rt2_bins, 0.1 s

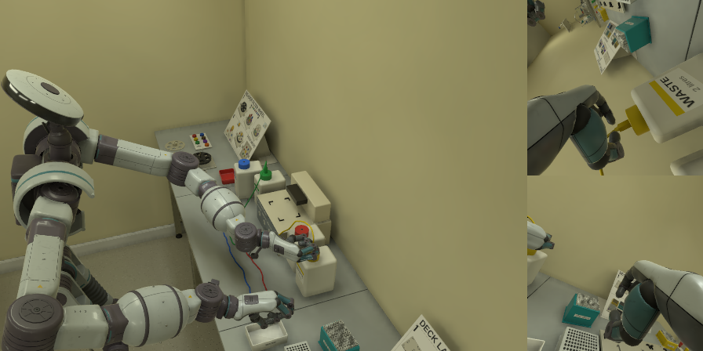R 599 -636 238, 52 -13 -84, 81 -22 54, 16, tips 24 32 133, 26 84 135, 9 54 93. L 836 -353 234, 98 17 -8, -18 98 -5, 6, tips 24 -38 133, 26 -77 135, 9 -53 89. Base. Camera 250 -1488 1394, 27 78 -56, 95 -33 0

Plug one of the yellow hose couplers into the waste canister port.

0 128 128 128 128 128 128 220 128 128 128 128 128 128 128 128 128 127 128 128 128 128 128 219 128 128 127 128 128 128 128 128 129 128 128 128
